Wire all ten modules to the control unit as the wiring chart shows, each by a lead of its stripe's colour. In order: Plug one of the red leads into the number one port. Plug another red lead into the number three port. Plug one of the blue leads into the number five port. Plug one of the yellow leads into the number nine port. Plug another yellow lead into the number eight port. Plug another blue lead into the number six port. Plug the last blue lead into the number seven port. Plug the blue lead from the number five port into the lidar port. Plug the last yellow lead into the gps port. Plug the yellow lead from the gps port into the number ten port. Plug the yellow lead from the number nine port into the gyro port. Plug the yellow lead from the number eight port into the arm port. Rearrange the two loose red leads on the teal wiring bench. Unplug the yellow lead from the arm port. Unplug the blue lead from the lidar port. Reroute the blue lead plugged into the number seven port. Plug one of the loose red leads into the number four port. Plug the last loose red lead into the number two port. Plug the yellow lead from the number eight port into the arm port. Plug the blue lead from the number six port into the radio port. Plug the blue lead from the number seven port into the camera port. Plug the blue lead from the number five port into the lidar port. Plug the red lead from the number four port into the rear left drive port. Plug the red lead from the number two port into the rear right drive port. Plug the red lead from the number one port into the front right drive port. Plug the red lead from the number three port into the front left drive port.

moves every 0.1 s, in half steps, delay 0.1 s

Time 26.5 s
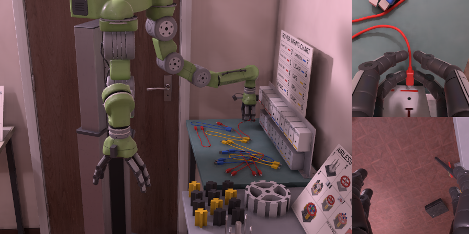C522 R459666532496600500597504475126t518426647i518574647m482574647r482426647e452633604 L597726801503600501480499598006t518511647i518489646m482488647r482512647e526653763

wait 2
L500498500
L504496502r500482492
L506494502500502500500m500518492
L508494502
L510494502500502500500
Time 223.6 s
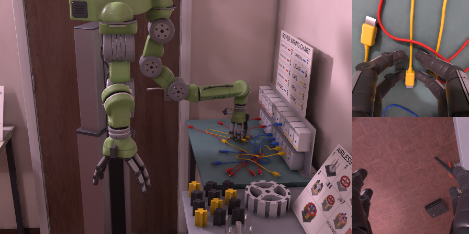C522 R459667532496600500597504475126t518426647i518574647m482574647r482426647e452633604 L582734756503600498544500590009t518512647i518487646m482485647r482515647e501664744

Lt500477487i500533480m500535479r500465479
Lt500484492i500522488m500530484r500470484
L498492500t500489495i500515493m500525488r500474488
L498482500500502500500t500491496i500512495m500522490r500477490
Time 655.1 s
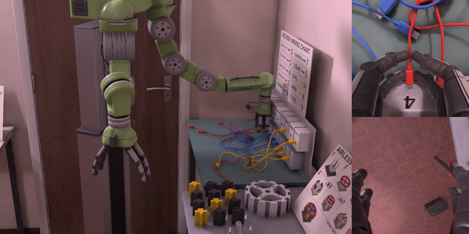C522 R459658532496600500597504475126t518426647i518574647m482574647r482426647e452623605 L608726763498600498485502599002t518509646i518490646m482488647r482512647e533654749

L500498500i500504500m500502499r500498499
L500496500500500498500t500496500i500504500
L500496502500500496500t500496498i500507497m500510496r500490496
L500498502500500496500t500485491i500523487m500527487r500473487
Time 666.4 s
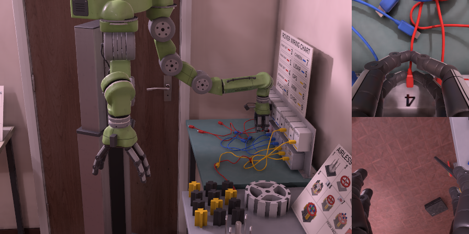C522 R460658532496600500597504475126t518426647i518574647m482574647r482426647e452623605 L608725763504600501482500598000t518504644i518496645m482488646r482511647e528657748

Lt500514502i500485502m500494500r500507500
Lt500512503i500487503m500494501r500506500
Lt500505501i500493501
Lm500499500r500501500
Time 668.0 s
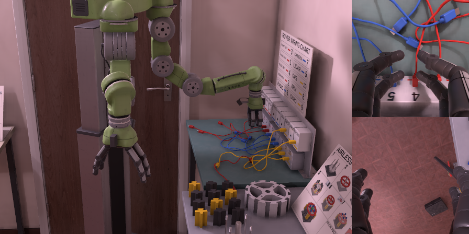C522 R460658532496600500597504475126t518426647i518574647m482574647r482426647e452623605 L597716757509600501483501599019t518518647i518483646m482483646r482518647e518659746

L432490417500504486500
L444494411500504496500
L460496407498504508500
L480498406496504522500
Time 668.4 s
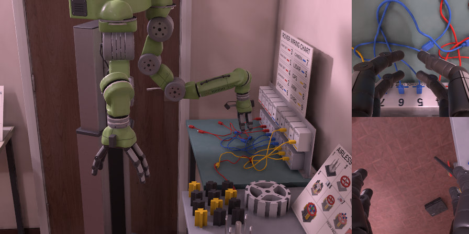C522 R459659532496600500597504475126t518426647i518574647m482574647r482426647e452623605 L584714737515599501486501599019t518518647i518483646m482483646r482518647e499663740

L494502406495504532500
L500500406495504538500
L502500406495502540500
L502498406497502540500
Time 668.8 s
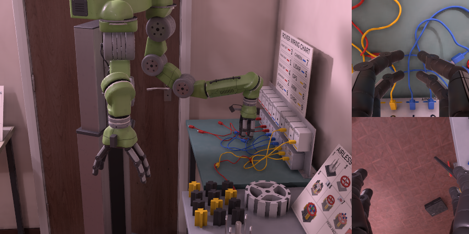C522 R460658532496600500597504475126t518426647i518574647m482574647r482426647e452623605 L582715717489599498488500599019t518518647i518483646m482483646r482518647e514655734

L500502410497502536500
L499512426497502530500
L499524444496500524500
L499532470496500514500
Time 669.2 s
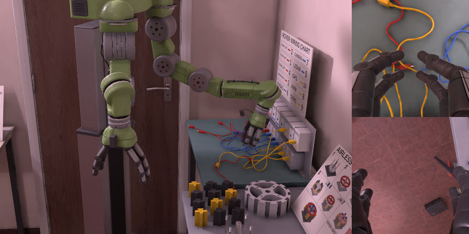C522 R459659532496600500597504475126t518426647i518574647m482574647r482426647e452623605 L580717701468595498489499599019t518518647i518483646m482483646r482518647e527647726

L500534490
L498530500
L498522502
L498514502
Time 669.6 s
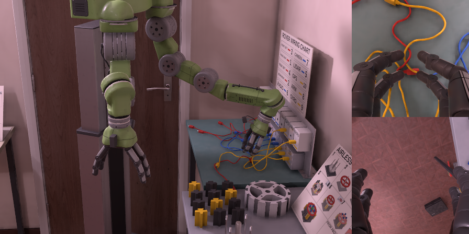C522 R459658532496600500597504475126t518426647i518574647m482574647r482426647e452623605 L580724698464593497489499599019t518518647i518483646m482483646r482518647e533647723

L500508502
Le496516502
hold
hold
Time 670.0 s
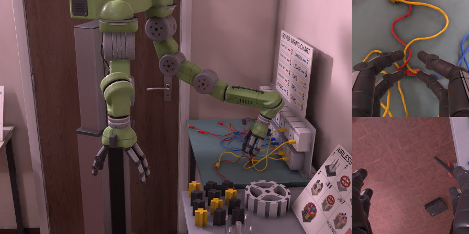C522 R459659532496600500597504475126t518426647i518574647m482574647r482426647e452623605 L581725698465594497489500599019t518518647i518483646m482483646r482518647e533649723

hold
L494496502t500497500i500502500m500502500r500497500
L490494502t500496499i500505499m500504499r500495499
L486490502t500487495i500519493m500518493r500481493
L480486502500500502500t500498500i500502500m500502500r500498500
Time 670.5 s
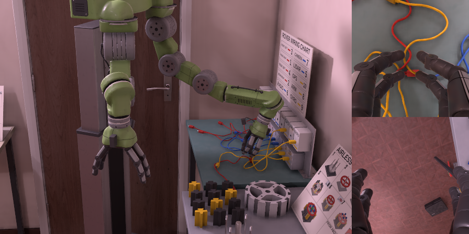C522 R459659532496600500597504475126t518426647i518574647m482574647r482426647e452623605 L580725698465594497489500599015t518515647i518484646m482484646r482516647e532649723

L472484501500498508500t500492497i500511495m500511496r500488495
L468490503502496512500t500505502i500492503m500494503r500507503
L472504503502496512500t500504502i500494503m500495503
L482516502500496510500m500494503
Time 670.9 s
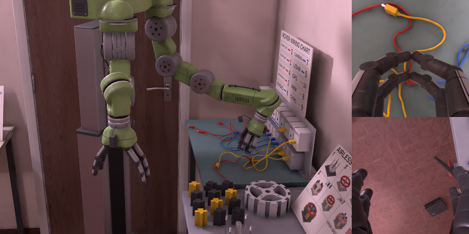C522 R459659532496600500597504475126t518426647i518574647m482574647r482426647e452623605 L573722698460592497488498599002t518510645i518492644m482491644r482508645e529648724

L490520502
L496518502
L498516502
L498512504
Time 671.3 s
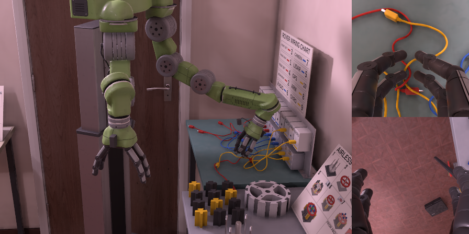C522 R460659532496600500597504475126t518426647i518574647m482574647r482426647e452623605 L571727698457590496486497599011t518514647i518487647m482487647r482513646e530649724

Le502514498
L500502502
hold
L498500502
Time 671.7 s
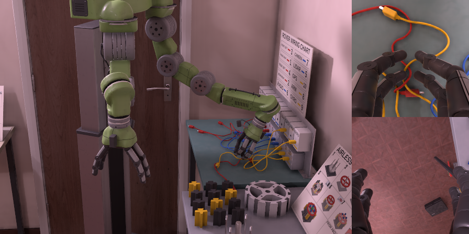C522 R459658532496600500597504475126t518426647i518574647m482574647r482426647e452623605 L571728698457590496486498599011t518514647i518487647m482487647r482513646e530650724

hold
hold
L498502504t500497500i500503500m500503500r500498500
L498506504t500495500i500506500m500505500r500495500
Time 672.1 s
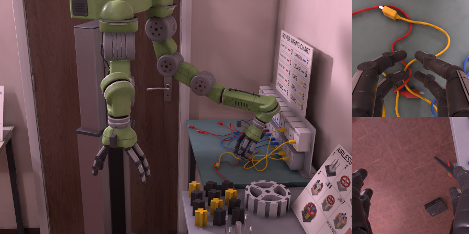C522 R459659532496600500597504475126t518426647i518574647m482574647r482426647e452623605 L571728698457590496486498599011t518514647i518487647m482487647r482513646e530651724

Lt500494500
L500502502t500495500i500506500m500505500r500495500
Lt500495500i500506500m500505500r500495500
Lt500495500i500506500m500505500r500495500
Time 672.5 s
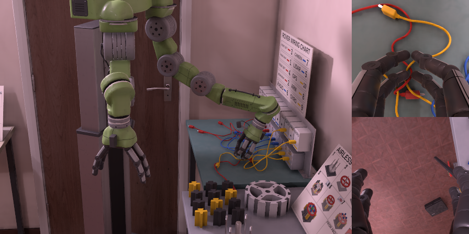C522 R459659532496600500597504475126t518426647i518574647m482574647r482426647e452623605 L571729698457590496486498599000t518507647i518493647m482492647r482509647e530651724

Lt500494500i500507499m500506500r500495500
Lt500494499m500507499r500494499
Lt500496498i500506497m500504498r500497498
Lt500488494i500518492m500515493r500485493
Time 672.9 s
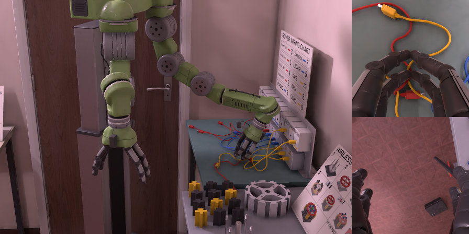C522 R459659532496600500597504475126t518426647i518574647m482574647r482426647e452623605 L571729698457590496486498599000t518505648i518493649m482495648r482506648e530651724

Lt500478488i500532481m500528483r500472483
Lt500469479i500544467m500539470r500460470
Lt500467477i500545463m500541466r500459467
Lm500541467r500459468
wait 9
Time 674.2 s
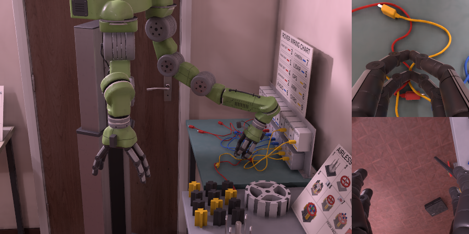C522 R459659532496600500597504475126t518426647i518574647m482574647r482426647e452623605 L571729698457590496486498599000t518503647i518494648m482497647r482503646e530651724

Li500545464
Lt500474483i500539471m500535474r500466475
Lt500490492i500519487m500515489r500485490
Lt500507499i500497497m500494499r500505499
Lt500510500i500491499m500489500r500511501
Lr500510501
hold
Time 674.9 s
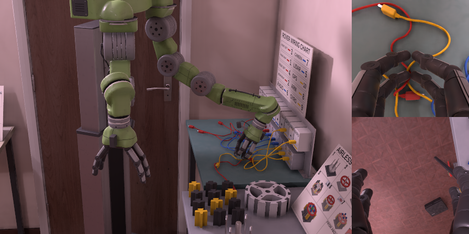C522 R459659532496600500597504475126t518426647i518574647m482574647r482426647e452623605 L571729698457590496486498599008t518512647i518488646m482489646r482511646e530651724

hold
hold
L498496502
L498494502
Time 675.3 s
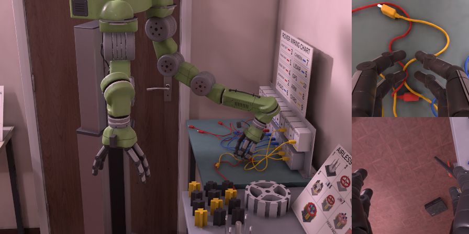C522 R459659532496600500597504475126t518426647i518574647m482574647r482426647e452623605 L571729698457590496486498599012t518514647i518486647m482486646r482514646e530651724

L498490504
L498484504
L500476502500504500500
L502474500500512500500
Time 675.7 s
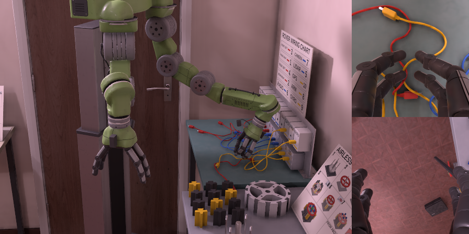C522 R459659532496600500597504475126t518426647i518574647m482574647r482426647e452623605 L572726698457590497487498599012t518514647i518486647m482486646r482514646e529650724

L506482498500520500500
L508490498500528502500
L508496498502532502500
L508498498502532500500
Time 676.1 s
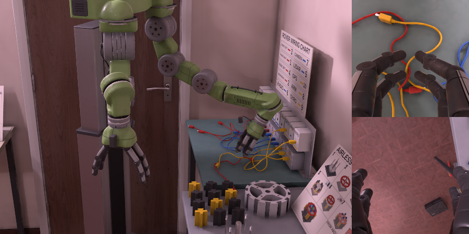C522 R459659532496600500597504475126t518426647i518574647m482574647r482426647e452623605 L574723698457590504503497600012t518514647i518486647m482486646r482514646e532647722

L508498498500530498500
L508496498500530498500
L508496498502532498500
L508496498502532500500
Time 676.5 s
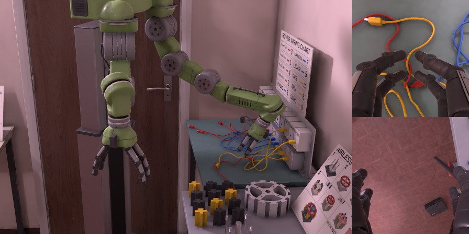C522 R459658532496600500597504475126t518426647i518574647m482574647r482426647e452623605 L577723697460590516529496596012t518514647i518486647m482486646r482514646e535646716

L506498498500526500500
L506498500500522498500
L504498500500516498500
L502498500500510500500
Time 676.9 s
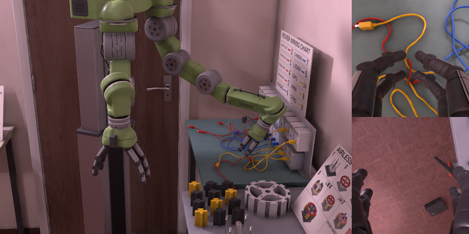C522 R460659532496600500597504475126t518426647i518574647m482574647r482426647e452623605 L579723696463590522543496590012t518514647i518486647m482486646r482514646e535646714

L498500502500504500500
L498498504
hold
hold
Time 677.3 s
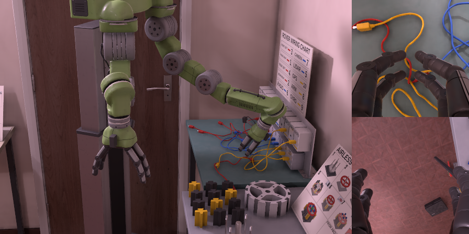C522 R459659532496600500597504475126t518426647i518574647m482574647r482426647e452623605 L580723696464590523546496589012t518514647i518486647m482486646r482514646e535646713

L498502502
L498504502
L500506502
L500508502
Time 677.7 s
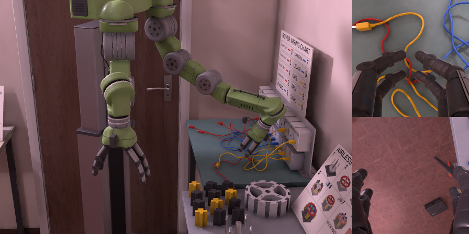C522 R459659532496600500597504475126t518426647i518574647m482574647r482426647e452623605 L580724696464590523546496589012t518514647i518486647m482486646r482514646e536646713

L498512502
L498516502
L498514502
L500510502
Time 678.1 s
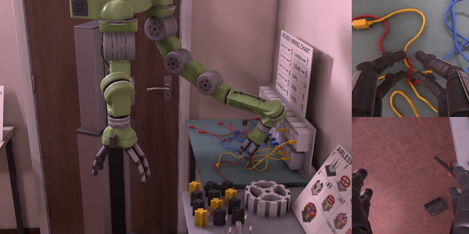C522 R459658532496600500597504475126t518426647i518574647m482574647r482426647e452623605 L580727696463590523546496589012t518514647i518486647m482486646r482514646e536646713

L500506504
L498504504
hold
hold
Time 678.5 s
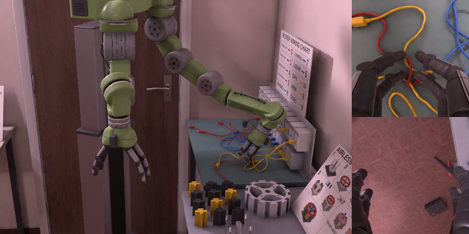C522 R459659532496600500597504475126t518426647i518574647m482574647r482426647e452623605 L580728696463590523546496589012t518514647i518486647m482486646r482514646e537647713

hold
L498500502t500494500i500505500m500505500r500496500
hold
Lt500494500i500506500m500505500r500496500
Lt500494500i500506500m500505500r500495500
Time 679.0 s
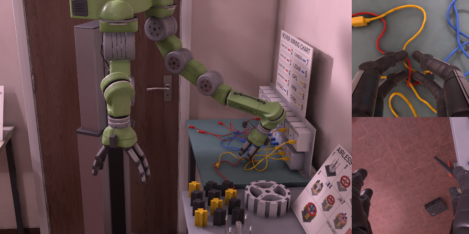C522 R459659532496600500597504475126t518426647i518574647m482574647r482426647e452623605 L580728696464590523546496589002t518508647i518490647m482490647r482511646e537647713

Lt500494500i500506500m500505500
Lt500494500i500506500m500505500r500495500
Lt500494499i500507499m500506499r500494499
Li500508498m500507499r500493499
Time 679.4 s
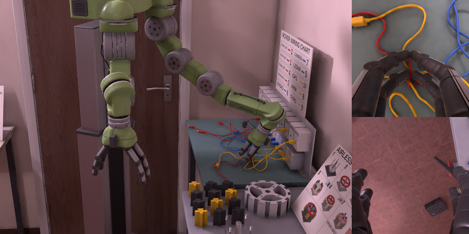C522 R459659532496600500597504475126t518426647i518574647m482574647r482426647e452623605 L580728696464590523546496589000t518505648i518492649m482492648r482509648e536647713

L500494500i500508498m500508499r500492499
L500490496t500493497i500510496m500508497r500492497
L502484494t500483491i500524487m500522488r500478488
L502484494t500473483i500538474m500536475r500464475
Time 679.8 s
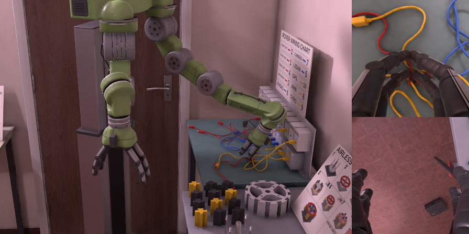C522 R459659532496600500597504475126t518426647i518574647m482574647r482426647e452623605 L580727695464590523546495589000t518504648i518493649m482493648r482509648e537646712

L500488496t500466476i500546463m500544464r500455465
Lt500467477m500543465r500456466
L498498502m500541468r500460469
Lm500541467
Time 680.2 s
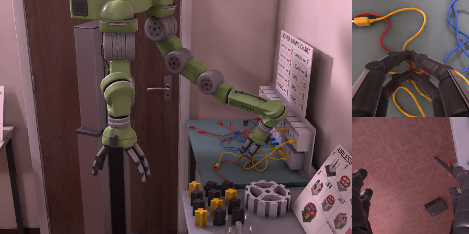C522 R459659532496600500597504475126t518426647i518574647m482574647r482426647e452623605 L581725694464590523546495589000t518502647i518493648m482496647r482504646e537645711

hold
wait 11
L498496502500502500500
L498496498
L498494494498504498500
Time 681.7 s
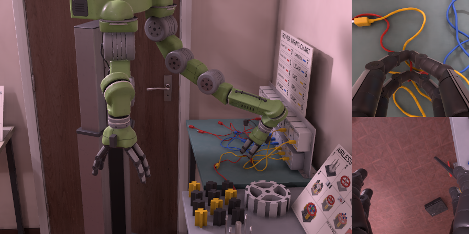C522 R459658532496600500597504475126t518426647i518574647m482574647r482426647e452623605 L581725693464590524547495588000t518502647i518493648m482496647r482504646e537644711

L496490492498506496500
L494486488496506494500
L494484486496506494500
L494484486494506494500
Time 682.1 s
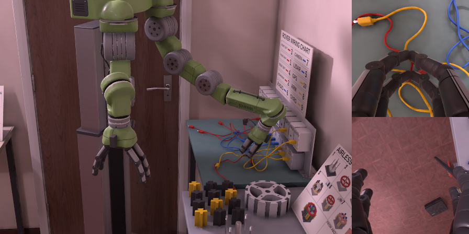C522 R459659532496600500597504475126t518426647i518574647m482574647r482426647e452623605 L581723691468592523550496587000t518502647i518493648m482496647r482504646e535646711

L494480488494506492500
L492478490494506492500
L492476492494506492500
L492476496492504490500
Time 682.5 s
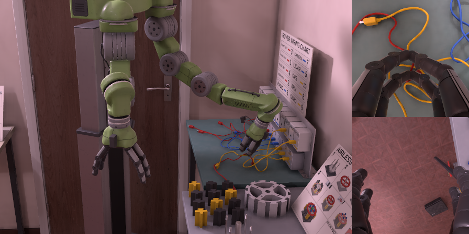C522 R459659532496600500597504475126t518426647i518574647m482574647r482426647e452623605 L580719687475595520554496584000t518502647i518493648m482497647r482505646e529648712

L494476496492504490500
L494480498494502494500
L494484498496502496500
L496488500496502496500
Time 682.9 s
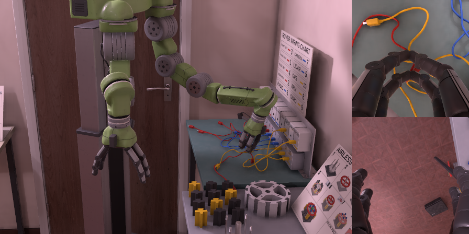C522 R459658532496600500597504475126t518426647i518574647m482574647r482426647e452623605 L580715686480597516555497583000t518502647i518493648m482497647r482505646e525649714

L498492498
hold
L498498502
hold
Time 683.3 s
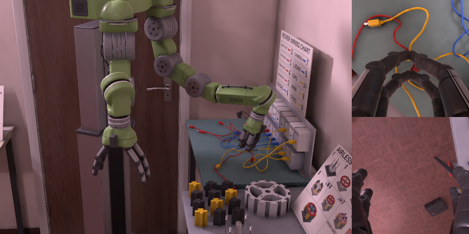C522 R459659532496600500597504475126t518426647i518574647m482574647r482426647e452623605 L579714685482597515556498583000t518502647i518493648m482497647r482505646e524650715

hold
hold
hold
hold
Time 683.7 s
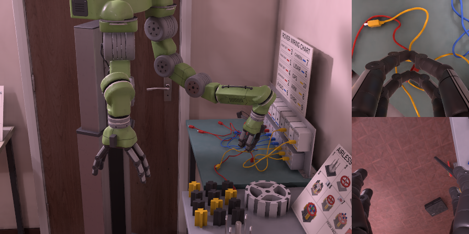C522 R459658532496600500597504475126t518426647i518574647m482574647r482426647e452623605 L579714685482597515556498583000t518502647i518493648m482497647r482505646e524650715

hold
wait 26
L498498502
L498496502498500498500
L496494502496500496500
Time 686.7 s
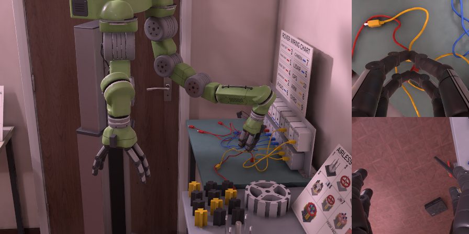C522 R459659532496600500597504475126t518426647i518574647m482574647r482426647e452623605 L579714685482597515556498583000t518502647i518493648m482497647r482505646e524650715

L494488500494498494500
L492484500492496490500
L488480498490494486500
L486478498488494484500
